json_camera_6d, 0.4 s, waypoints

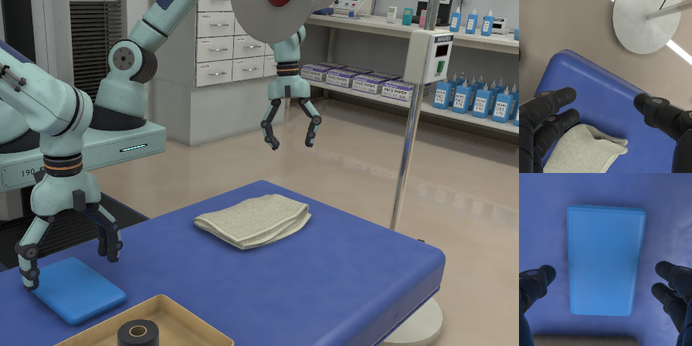R -331 159 940, -6 93 37, 67 -24 70, 124, tips 0 -74 176, 15 72 179, -15 72 178. L 88 -88 1450, 7 97 23, 99 -4 -14, 70, tips 0 47 176, 15 -45 178, -15 -45 178. Camera 569, 7 -93 -36
{"right": {"position": [-0.331, 0.159, 0.940], "rotation": [-0.740, -0.291, 0.606, 0.670, -0.242, 0.702], "gripper": 0.124, "thumb": [0.000, -0.074, 0.176], "index": [0.015, 0.072, 0.179], "middle": [-0.015, 0.072, 0.178]}, "left": {"position": [0.088, -0.088, 1.450], "rotation": [0.128, -0.241, 0.962, 0.989, -0.036, -0.141], "gripper": 0.070, "thumb": [0.000, 0.047, 0.176], "index": [0.015, -0.045, 0.178], "middle": [-0.015, -0.045, 0.178]}}

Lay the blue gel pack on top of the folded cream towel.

{"right": {"position": [-0.333, 0.198, 0.955], "rotation": [-0.744, -0.286, 0.604, 0.666, -0.243, 0.705], "gripper": 0.124, "thumb": [0.000, -0.074, 0.176], "index": [0.015, 0.072, 0.178], "middle": [-0.015, 0.073, 0.178]}, "left": {"position": [0.088, -0.088, 1.450], "rotation": [0.128, -0.241, 0.962, 0.989, -0.036, -0.141], "gripper": 0.069, "thumb": [0.000, 0.047, 0.176], "index": [0.015, -0.045, 0.178], "middle": [-0.015, -0.046, 0.178]}}
